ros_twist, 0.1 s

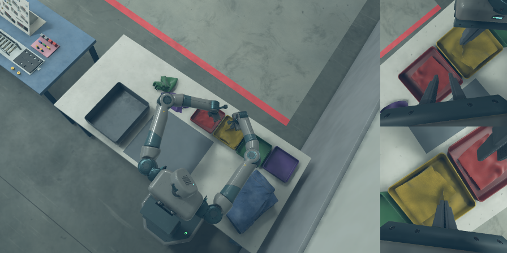R 752 -20 849, -1 10 -99, 68 73 6, 2. L 701 127 916, 12 -8 -99, -53 -85 0, 33. Base. Camera -127 -116 2976, 30 16 -94, 58 -81 5

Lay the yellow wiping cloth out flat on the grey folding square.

right_twist: {linear: {x: -0.031, y: -0.048, z: 0.043}, angular: {x: 0.38, y: 0.01, z: 0.03}}
right_gripper: {position: 0.000}
left_twist: {linear: {x: 0.017, y: -0.038, z: -0.023}, angular: {x: 0.05, y: 0.04, z: 0.00}}
left_gripper: {position: 0.033}
cmd_vel: {linear: {x: 0.000, y: 0.000}, angular: {z: 0.00}}
